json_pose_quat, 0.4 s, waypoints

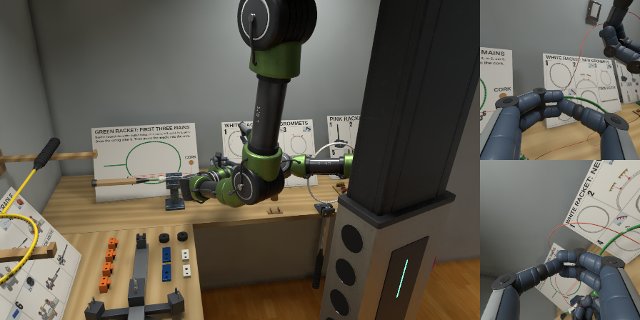R 530 28 1089, 99 -9 -14, -16 -45 -88, 0, tips 0 -4 128, 12 4 130, -12 5 130. L 540 87 988, 78 -63 0, -63 -78 1, 0, tips 0 5 128, 12 -4 130, -12 -4 130. Base. Camera -555 660 1561, 79 -45 -42, -49 -87 3
{"right": {"position": [0.530, 0.028, 1.089], "rotation": [0.314, -0.628, 0.417, -0.576], "gripper": 0.000, "thumb": [0.000, -0.004, 0.128], "index": [0.012, 0.004, 0.130], "middle": [-0.012, 0.005, 0.130]}, "left": {"position": [0.540, 0.087, 0.988], "rotation": [0.237, 0.668, -0.232, 0.667], "gripper": 0.000, "thumb": [0.000, 0.005, 0.128], "index": [0.012, -0.004, 0.130], "middle": [-0.012, -0.004, 0.130]}, "base": [0.000, 0.000, 0.000]}

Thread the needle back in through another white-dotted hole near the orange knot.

{"right": {"thumb": [0.000, -0.001, 0.127], "index": [0.012, 0.002, 0.129], "middle": [-0.012, 0.002, 0.129]}, "left": {"thumb": [0.000, 0.003, 0.127], "index": [0.012, -0.003, 0.129], "middle": [-0.012, -0.002, 0.129]}}
